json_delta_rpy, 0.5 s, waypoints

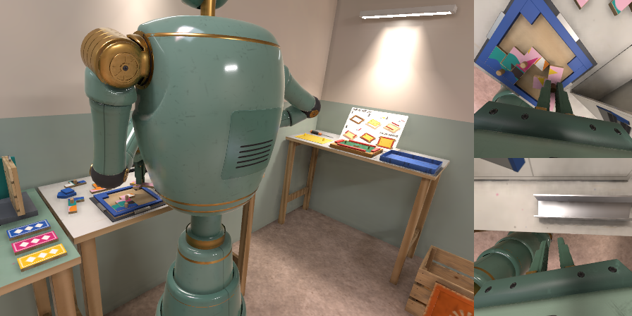R 215 -296 71, 25 7 -97, 26 -97 0, 20. L 356 38 71, -1 0 -100, 55 -84 0, 11. Base. Camera -574 494 516, 65 -69 -32, -71 -70 8

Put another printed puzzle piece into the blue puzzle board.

{"right": {"position": {"x": 0.1, "y": 0.0, "z": -0.1}}, "left": {"position": {"x": 34.7, "y": 42.4, "z": -1.2}, "rotation": {"roll": -0.1, "pitch": -0.4, "yaw": 34.5}, "grip": 0.00}}
